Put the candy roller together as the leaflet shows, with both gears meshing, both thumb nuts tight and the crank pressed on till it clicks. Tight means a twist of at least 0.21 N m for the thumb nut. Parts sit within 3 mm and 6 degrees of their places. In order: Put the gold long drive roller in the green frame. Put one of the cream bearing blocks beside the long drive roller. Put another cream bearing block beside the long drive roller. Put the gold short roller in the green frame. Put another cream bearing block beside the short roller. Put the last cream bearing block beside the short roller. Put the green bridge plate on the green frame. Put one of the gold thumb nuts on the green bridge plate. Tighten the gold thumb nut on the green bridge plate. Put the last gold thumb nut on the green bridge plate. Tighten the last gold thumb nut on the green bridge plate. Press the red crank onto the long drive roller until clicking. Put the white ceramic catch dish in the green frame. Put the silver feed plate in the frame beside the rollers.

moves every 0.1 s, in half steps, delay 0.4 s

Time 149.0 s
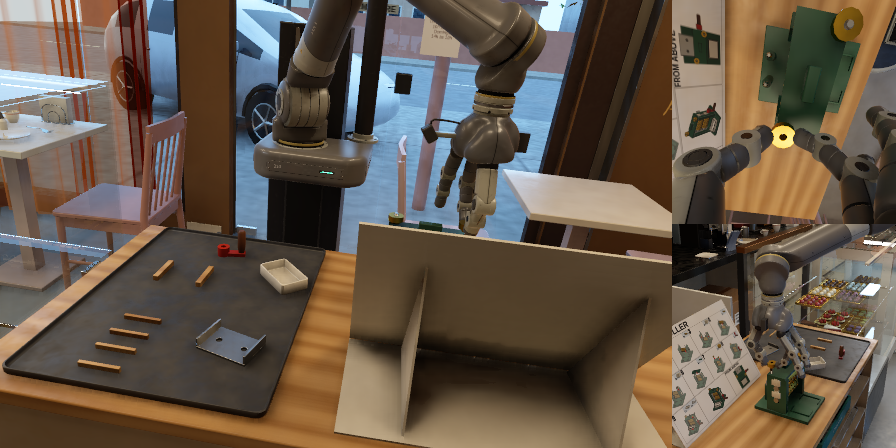C523 R562573437500600500503500600020t500476675i530595676m500520677r470597676e507475514

hold
Rt500512496m500482493
Rt500513496m500480492
R500496500m500479492
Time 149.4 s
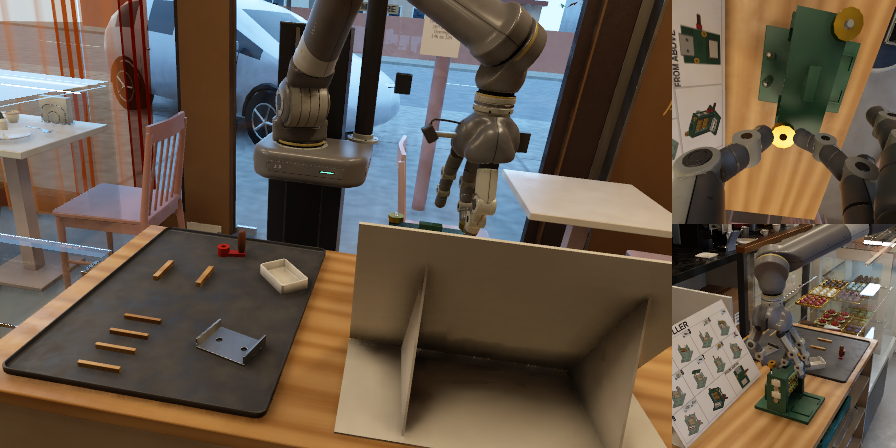C523 R562573437500600500503500600020t500477675i530595676m500520677r470597676e507475514

R502486501
R501482503m500480492
R499488502t500512496m500481493
Rm500482493
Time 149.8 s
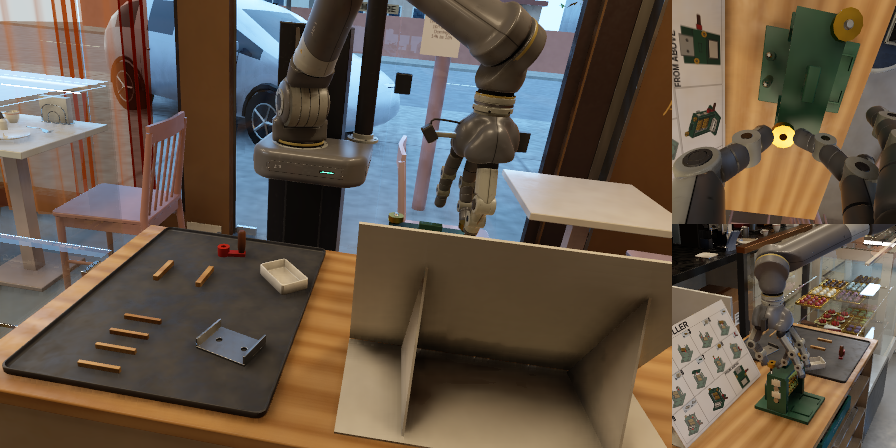C523 R562573438500600500503500600020t500477675i530595676m500520677r470597676e507475514

Rt500511496m500483493
Rm500484494
R500500500t500510497
R500504500
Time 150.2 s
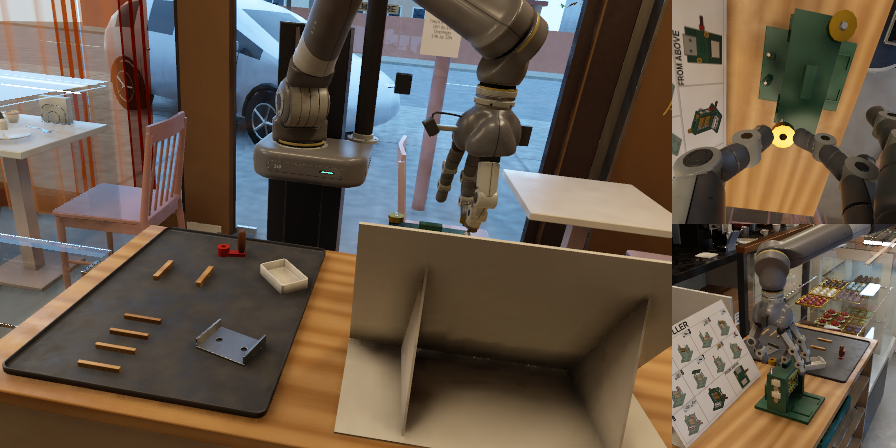C523 R563570438500600500503500600020t500476675i530595676m500520677r470597676e507474515

R498508499m500485494
R498508499
R500510500
R500510500t500510497m500486495
R500510500
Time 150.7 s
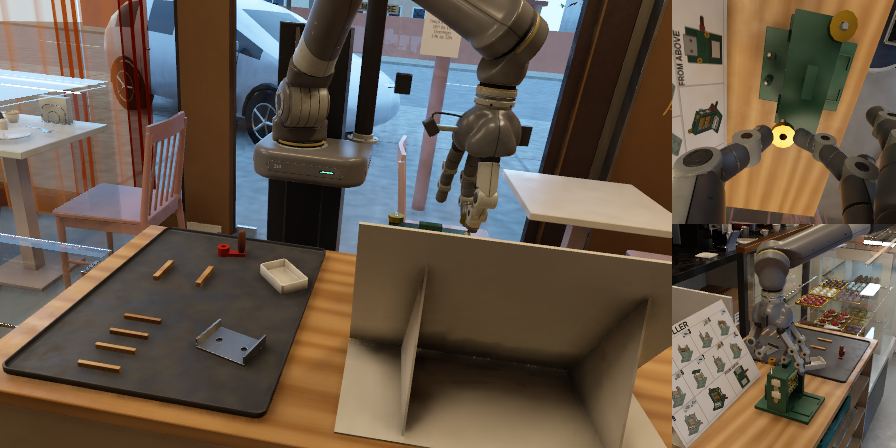C523 R563571438500600500503500600020t500476675i530595676m500520677r470597676e507474515

R500512500
R500498500
hold
hold
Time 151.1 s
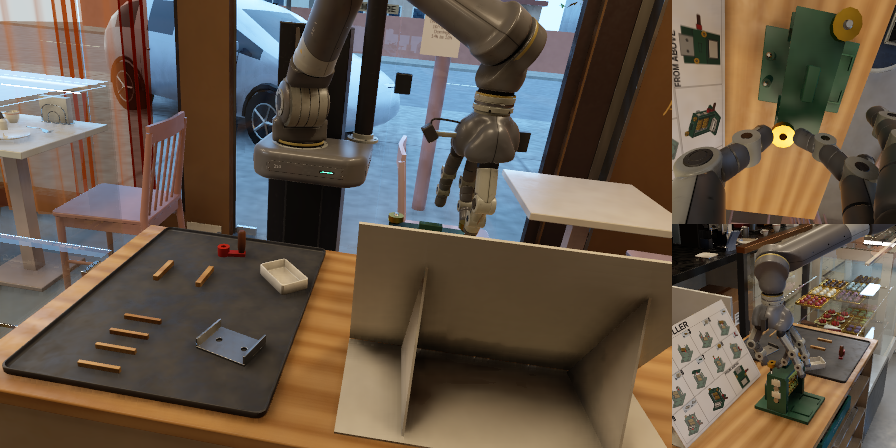C523 R562573438500600500503500600020t500476675i530595676m500520677r470597676e507475514

hold
hold
hold
R498490499t500508497m500487495
